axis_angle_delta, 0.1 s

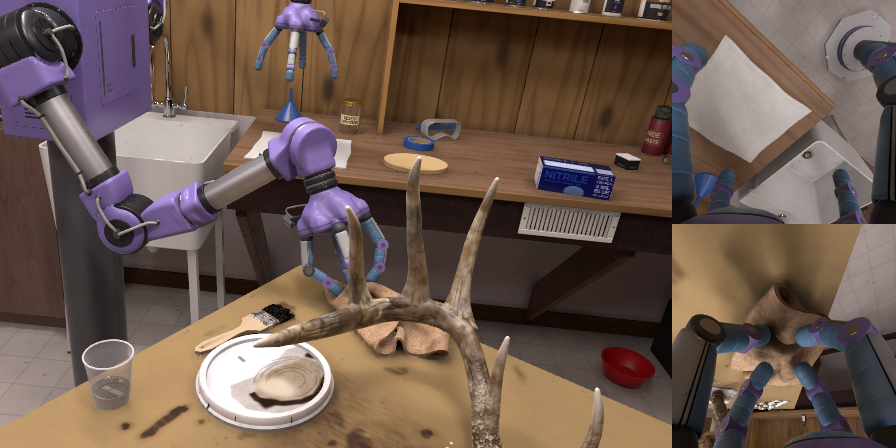R 689 -338 47, 43 -26 -87, 89 30 35, 46, tips 0 -34 178, 31 0 177, 0 32 177, -32 0 177. L 444 406 298, 0 0 -100, 0 -100 0, 195, tips 0 110 179, 110 0 179, 0 -110 179, -110 0 179. Camera 698 -1289 583, -5 91 -41, 99 10 9

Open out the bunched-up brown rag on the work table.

right position: -0.2 0.2 2.5; rotation: 0.28 -0.35 -0.89 1.1; gripper: 12.0; thumb: 0.0 -4.4 0.2; index: 4.6 0.0 0.3; middle: 0.0 4.6 0.3; ring: -4.6 0.0 0.3
left position: 0.0 0.0 0.0
